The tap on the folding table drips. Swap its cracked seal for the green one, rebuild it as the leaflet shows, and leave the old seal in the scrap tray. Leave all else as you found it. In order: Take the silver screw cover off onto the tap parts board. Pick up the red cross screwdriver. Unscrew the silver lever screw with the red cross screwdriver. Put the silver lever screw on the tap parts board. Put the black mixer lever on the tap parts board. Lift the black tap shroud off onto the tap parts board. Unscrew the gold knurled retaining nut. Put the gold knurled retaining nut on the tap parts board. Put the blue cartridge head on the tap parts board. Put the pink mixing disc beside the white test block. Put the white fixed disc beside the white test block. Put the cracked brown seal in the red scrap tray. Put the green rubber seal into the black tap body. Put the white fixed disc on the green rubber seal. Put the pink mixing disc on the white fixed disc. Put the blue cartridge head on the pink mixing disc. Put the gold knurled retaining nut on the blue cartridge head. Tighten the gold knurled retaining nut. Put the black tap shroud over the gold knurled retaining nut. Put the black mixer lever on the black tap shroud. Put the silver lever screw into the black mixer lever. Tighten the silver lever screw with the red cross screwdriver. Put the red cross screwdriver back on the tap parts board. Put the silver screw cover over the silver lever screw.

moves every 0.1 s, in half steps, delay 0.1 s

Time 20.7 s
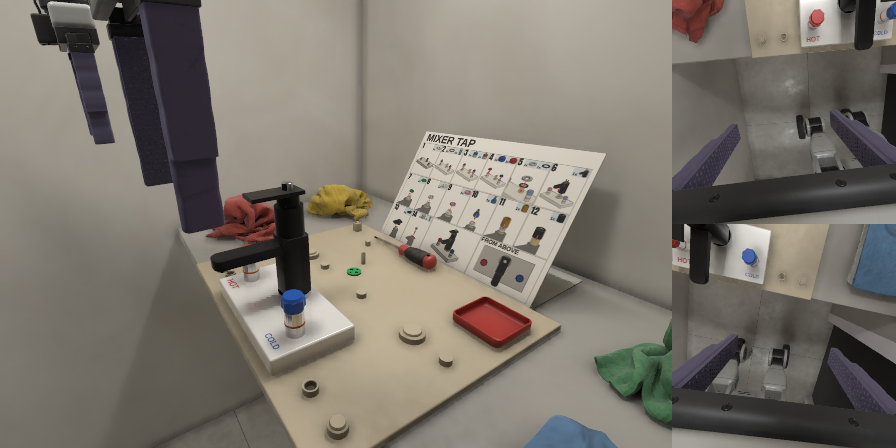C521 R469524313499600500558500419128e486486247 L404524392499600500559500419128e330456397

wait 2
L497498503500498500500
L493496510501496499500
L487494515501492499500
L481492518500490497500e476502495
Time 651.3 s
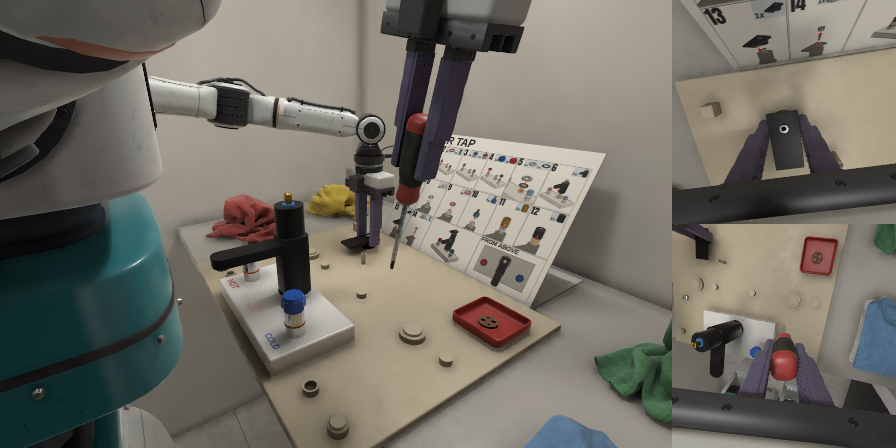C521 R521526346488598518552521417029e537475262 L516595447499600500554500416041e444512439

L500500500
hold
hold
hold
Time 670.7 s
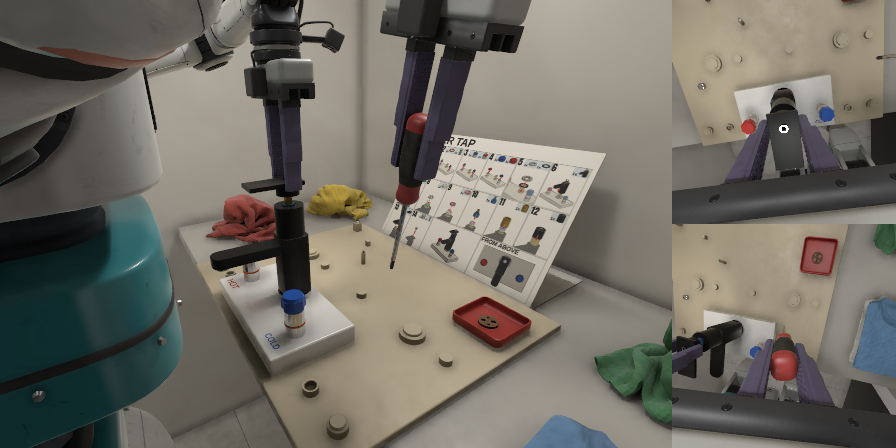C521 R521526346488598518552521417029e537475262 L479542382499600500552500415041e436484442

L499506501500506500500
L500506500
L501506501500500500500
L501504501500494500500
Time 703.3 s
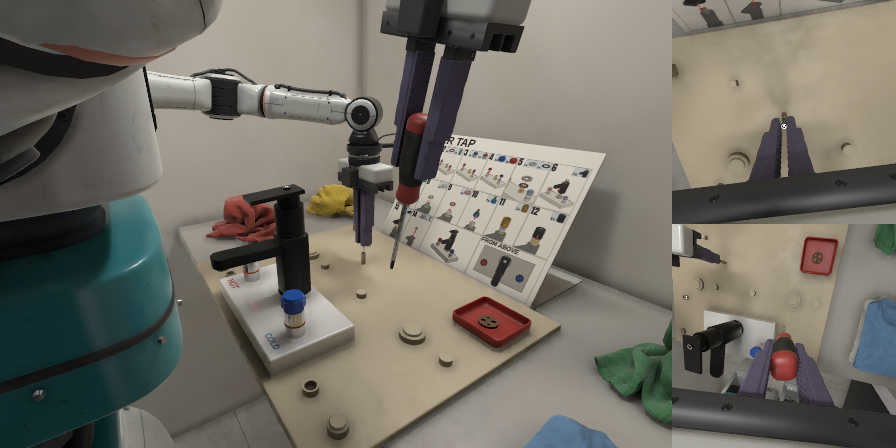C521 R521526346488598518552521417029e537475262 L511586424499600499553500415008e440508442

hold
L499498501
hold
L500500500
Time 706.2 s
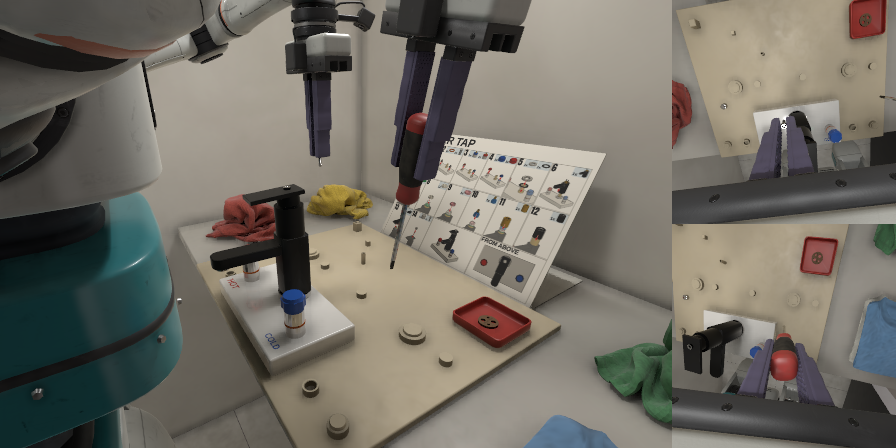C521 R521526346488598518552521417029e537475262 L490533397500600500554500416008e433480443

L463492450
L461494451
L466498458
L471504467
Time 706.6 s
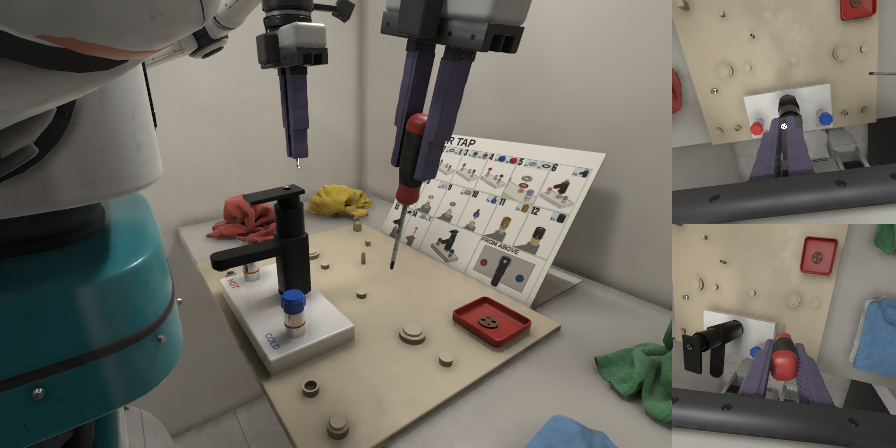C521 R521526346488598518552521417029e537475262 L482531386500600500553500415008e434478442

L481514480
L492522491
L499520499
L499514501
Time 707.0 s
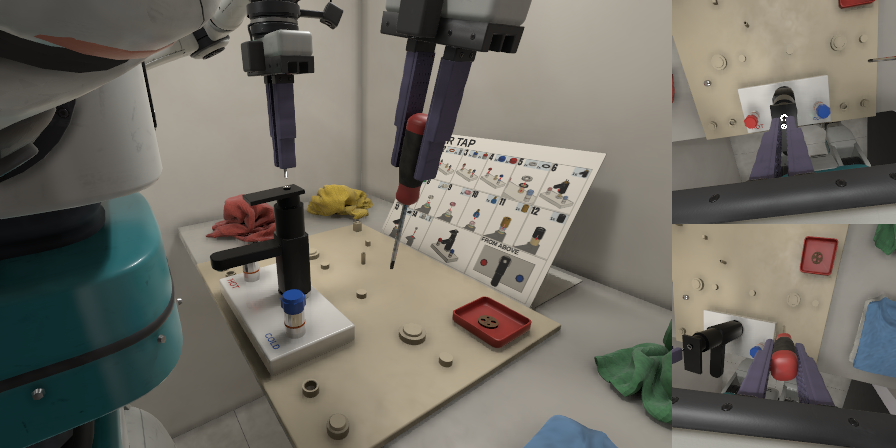C521 R521526346488598518552521417029e537475262 L478535382499600500553500416008e434478442

hold
L499502501
hold
hold
hold
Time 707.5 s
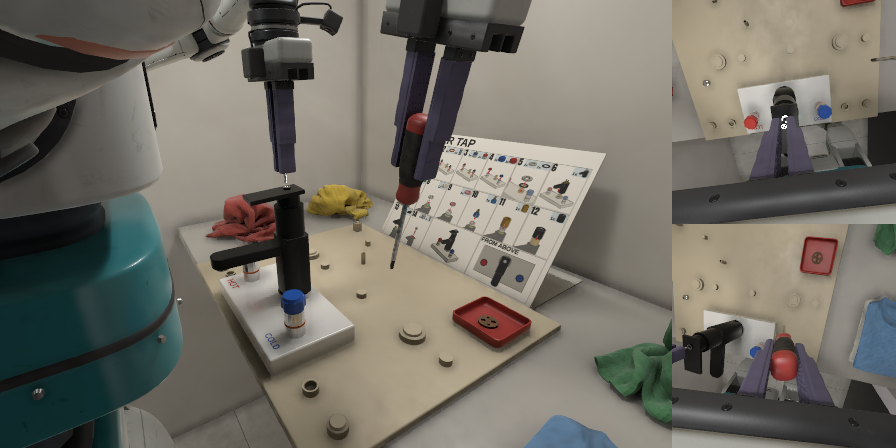C521 R521526346488598518552521417029e537475262 L478536382499600499553500415008e434479442

L501500499
L501502499
L501504499
L500504497
L501504499
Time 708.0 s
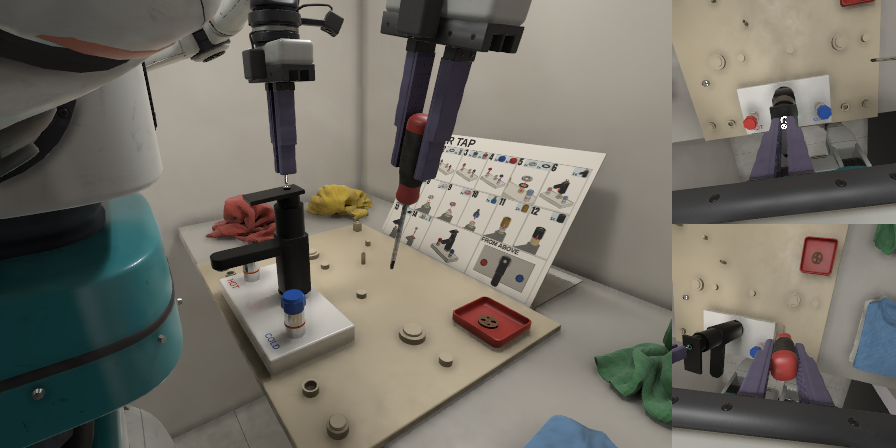C521 R521526346488598518552521417029e537475262 L478537382499600499553500416008e434479442

L501504499
hold
L500504500
L500506500
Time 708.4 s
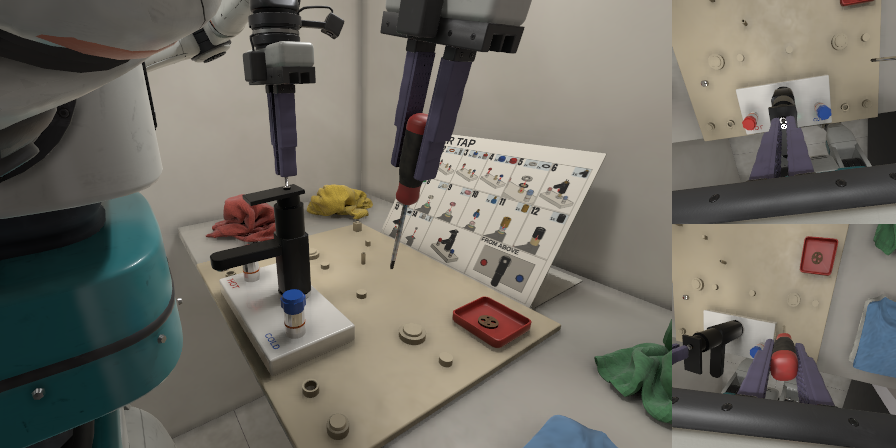C521 R521526346488598518552521417029e537475262 L478537382499600499553500415008e435480442

L501506501
L501506501
L500506500
L499506499
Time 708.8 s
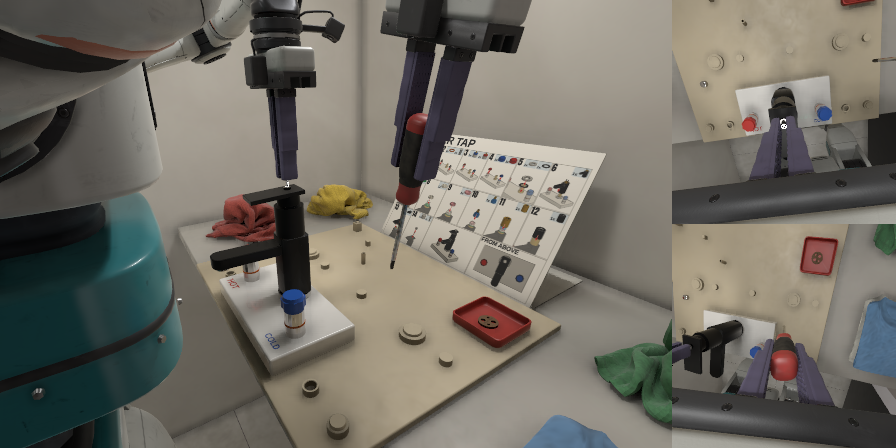C521 R521526346488598518552521417029e537475262 L479539382499600499553500415008e435480442

L500506500
L500506500
L500504500
L500504500
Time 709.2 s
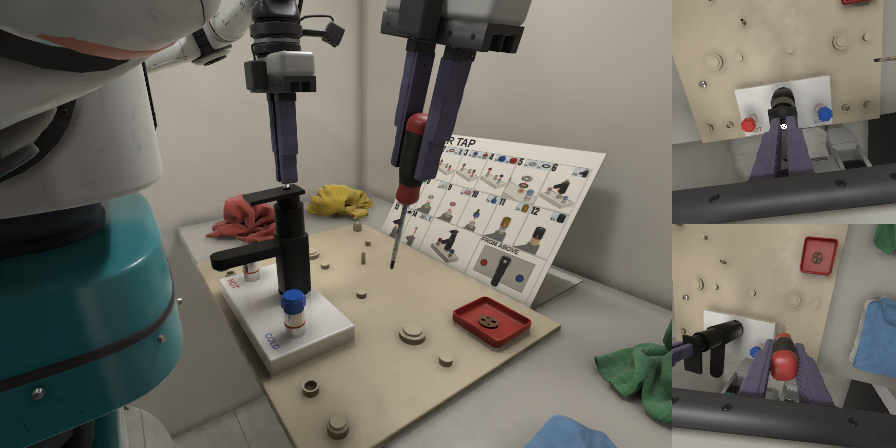C521 R521526346488598518552521417029e537475262 L479540382499600499553500415008e435481442

L500506500
L500506500
L500500500
hold
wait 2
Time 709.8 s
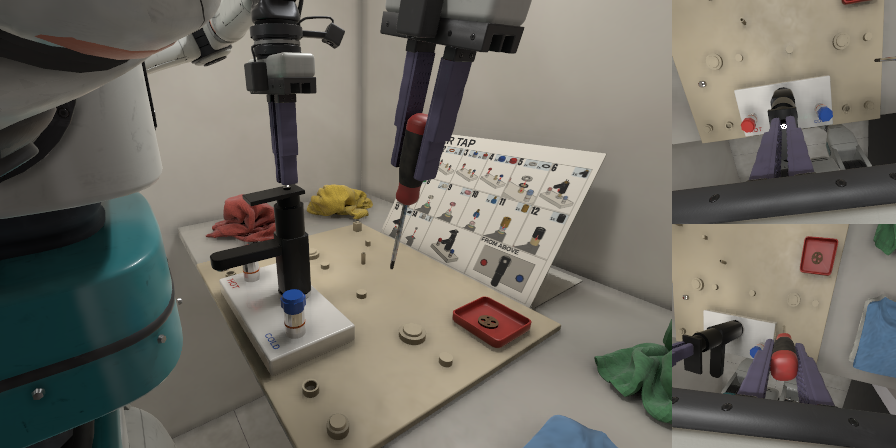C521 R521526346488598518552521417029e537475262 L479540382499600499553500416008e435481442

hold
hold
hold
hold
L500502500
hold
hold
L499502501
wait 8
L499502501
hold
hold
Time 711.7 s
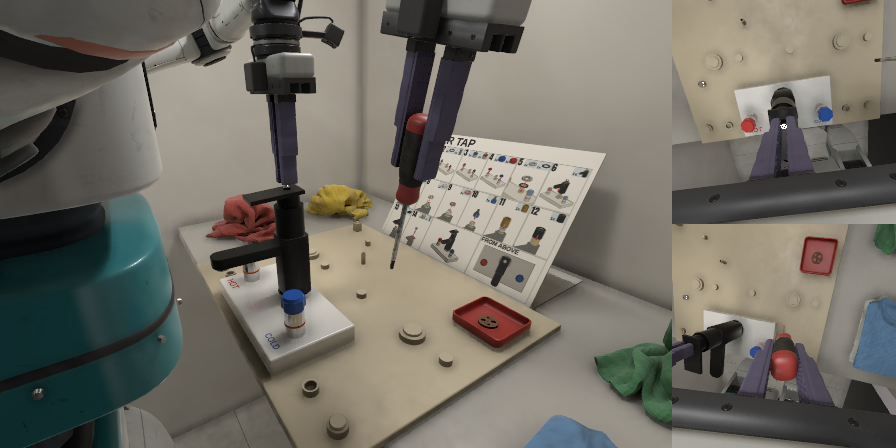C521 R521526346488598518552521417029e537475262 L479540382499600499553500415008e435481442

hold
hold
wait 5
L500502500
hold
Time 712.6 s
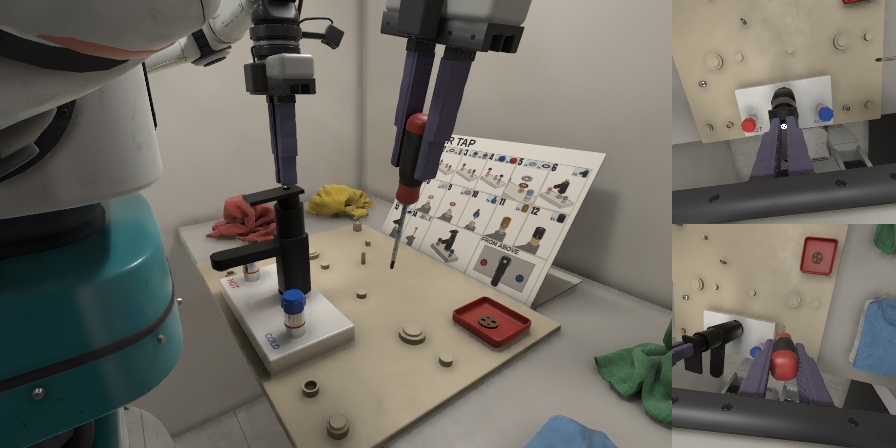C521 R521526346488598518552521417029e537475262 L478541382499600499553500416008e435482442

L499504501
hold
L500500500
hold
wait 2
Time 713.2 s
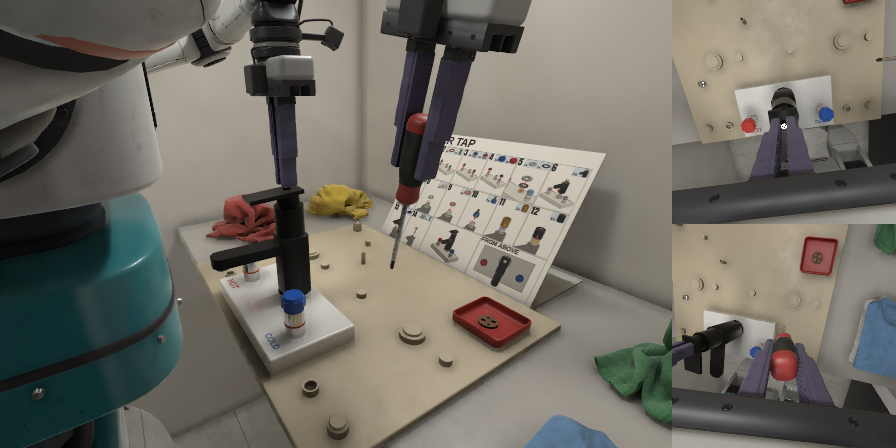C521 R521526346488598518552521417029e537475262 L478541382499600499553500415008e435482443

hold
hold
hold
L500500500500500500516
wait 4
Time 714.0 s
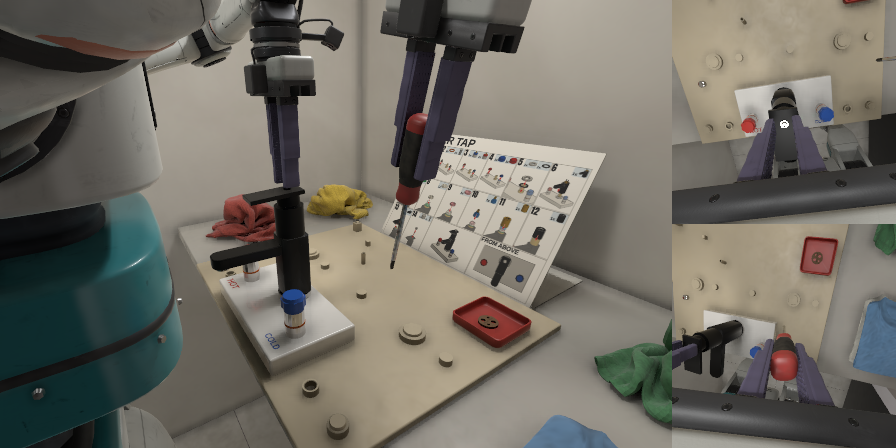C521 R521526346488598518552521417029e537475262 L478541382499600499553500415024e435482443

hold
R500496500 L500496500
R500492500 L500490500
R499490501499500499500 L500482500
R499488501 L497476503
R498484504499500499500 L491478514499498499500
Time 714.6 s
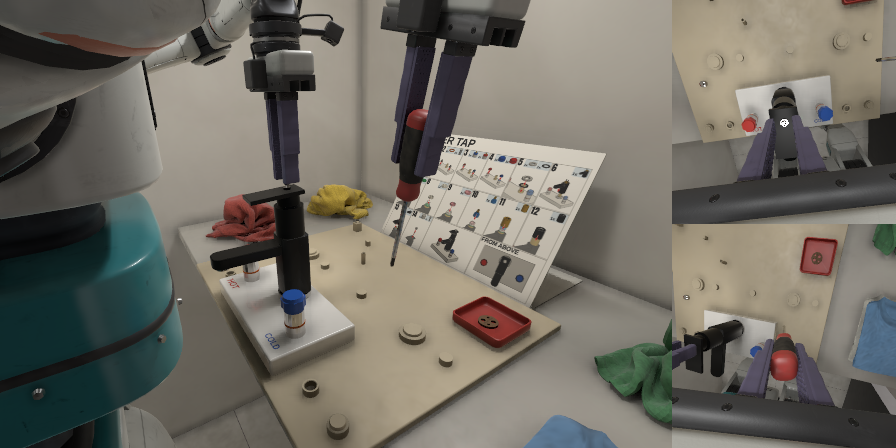C521 R521525346488598517552521417029e537474262 L478539382499600499553500415024e435481442

R498482504499500499500 L485486525494498497500
R497476508496500498500 L480494531493500496500
R496472507496500498500 L477498533493500496500
R494468506497500497500 L478498535493500496500
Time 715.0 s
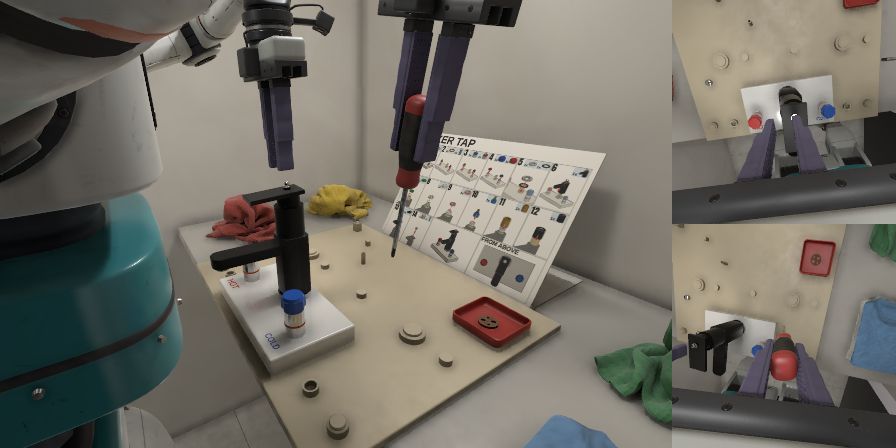C521 R520521347489598515552519417029e537472265 L475536387502600496554496416024e427482446

R496466504497500497500 L478498535492500494500
R494464508494500497500 L478498538492500494500
R491462508494500497500 L477500539492500497500
R491462508494500497500 L475500538492500497500
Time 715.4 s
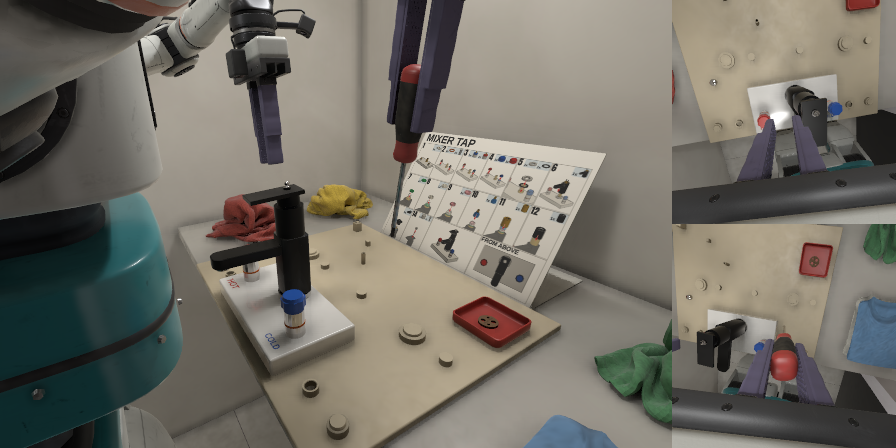C521 R519513349491599512552515416029e535467269 L471535395506599490554488416024e413486451

R490462510496500496500e484470524 L475500535493500496500
R486466511496500496500e482468528 L477502536492500494500
R484470512494500497500 L478504538492500494500
R480474517494500497500 L479506536492500494500
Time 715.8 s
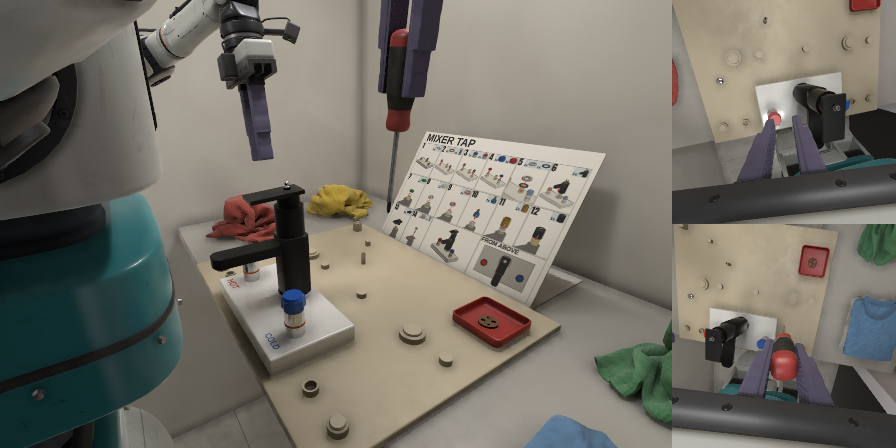C521 R517505351494599508553510416029e532461275 L465535403510598483553480417024e398491452

R476480518494500497500 L481508535492500494500
R473482518496500496500 L479510533490500496500
R473484518496500496500 L480510531490500496500
R474486522494500497500 L484508527493500496500
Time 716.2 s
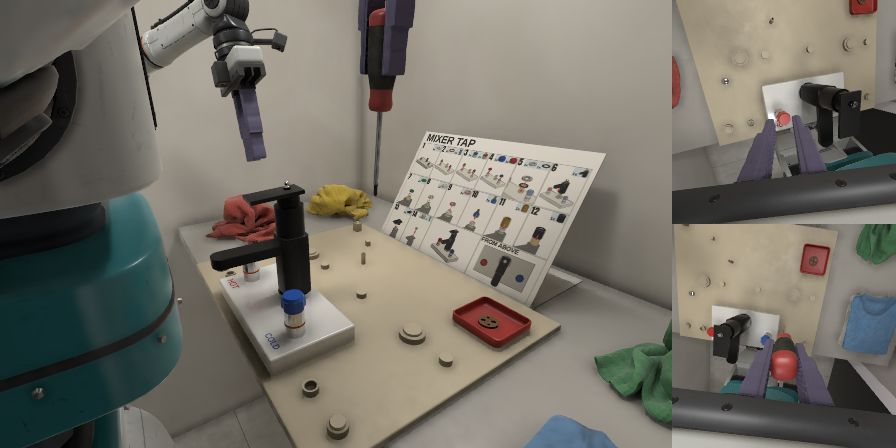C521 R511500355497600504553505415029e529457282 L461537410514596476552472419024e384495451

R475486524496500498500 L490506521496500496500
R473488523497500497500 L493506515497500497500
R470492521 L493506510
R468496522
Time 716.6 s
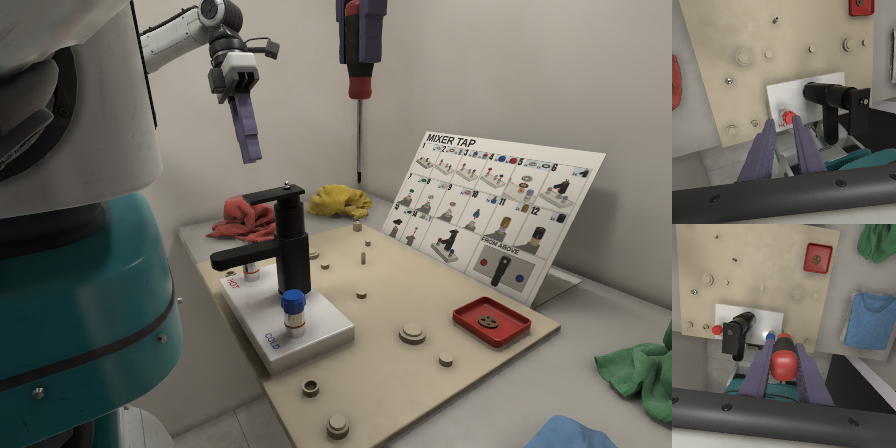C521 R505497360499600501553501415029e524453290 L458539415517594472551467420024e376497449

R470498526e480488528 L499500501500500500500
R468500528e478488532
R468500530500500500500e479492533
R468500530e479494534
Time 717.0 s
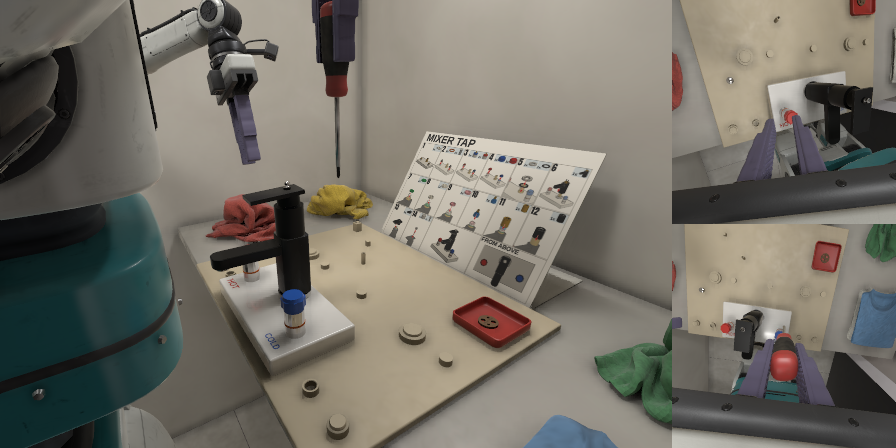C521 R498497365499600500553501415029e520451297 L457539416517594471551467420024e376497448

R470500529e480496531
R471498528e480496531
R470496526e478494529
R468498525e478496526
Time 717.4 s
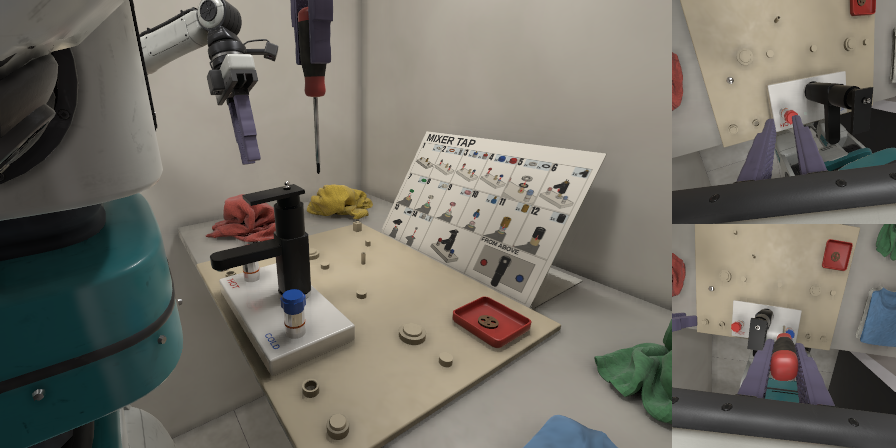C521 R492497372499600500553500415029e515450304 L457539416517594471551467420024e376497449

R470500523e478496526
R471500525
R471500525
R473500523
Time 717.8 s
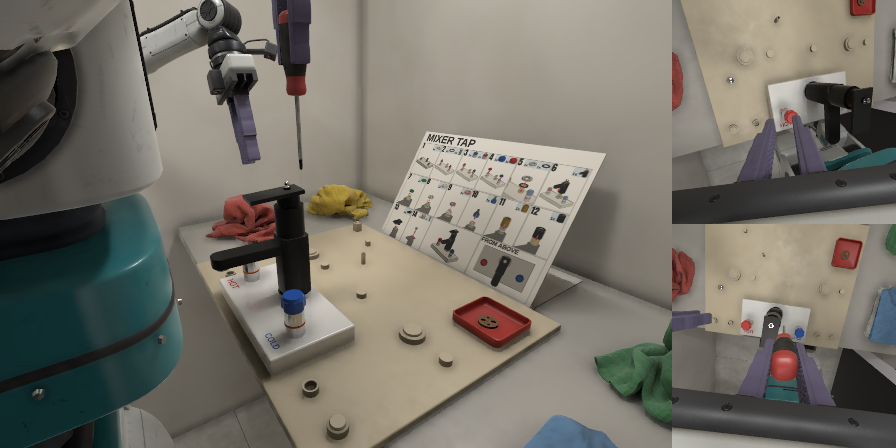C521 R485497377499600500553500415029e511449310 L457539416517594471551467420024e376497449

R477504519
R484510512
R491514508
R496514504
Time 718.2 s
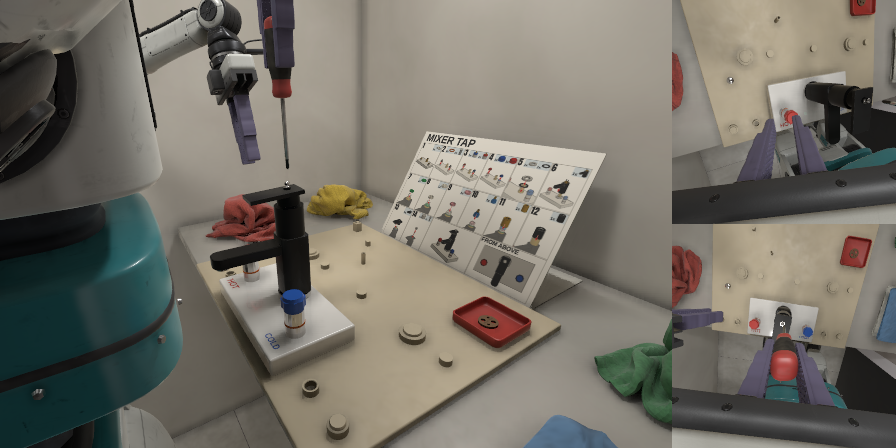C521 R480498381500600500553501415029e507449314 L457539416517594471551467420024e376497449

R499512499
R500508497
R501504499
hold
